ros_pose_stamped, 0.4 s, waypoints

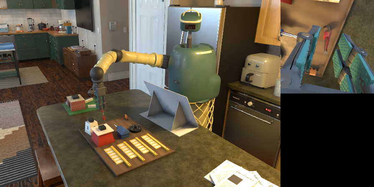R 938 -78 158, -5 1 -100, -20 -98 0, 34. Base. Camera 1781 1098 797, -67 -65 -36, -70 72 0
pose: {position: {x: 0.9376, y: -0.0777, z: 0.1578}, orientation: {x: -0.994, y: 0.102, z: 0.026, w: 0.004}}
gripper: {position: 0.0337}
base: {forward: 0.0000, left: 0.0000, turn_left: 0.000}

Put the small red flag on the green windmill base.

pose: {position: {x: 0.9341, y: -0.0771, z: 0.0719}, orientation: {x: -0.995, y: 0.102, z: 0.022, w: 0.005}}
base: {forward: 0.0000, left: 0.0000, turn_left: -0.001}
